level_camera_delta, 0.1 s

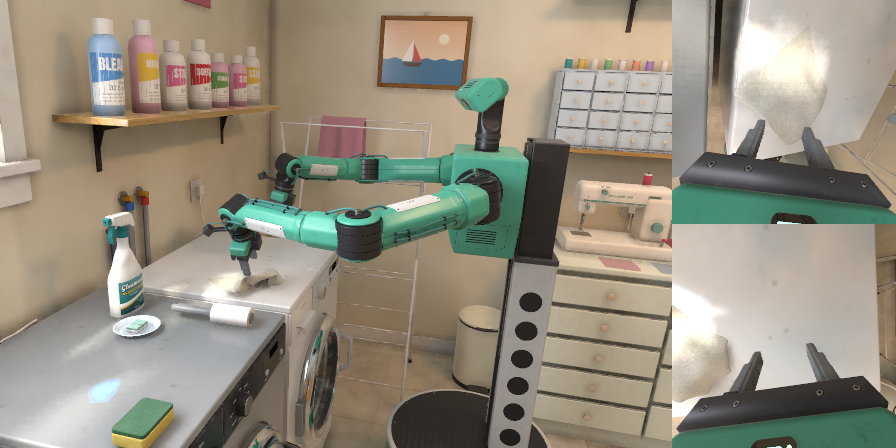R -189 472 1678, -20 98 5, 22 -1 97, 64. L -227 507 1355, 8 87 49, 15 -50 86, 55. Camera 603, 1 27 96, 100 -4 0

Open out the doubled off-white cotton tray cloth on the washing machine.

R500500500500500500500 L500470502491500501505
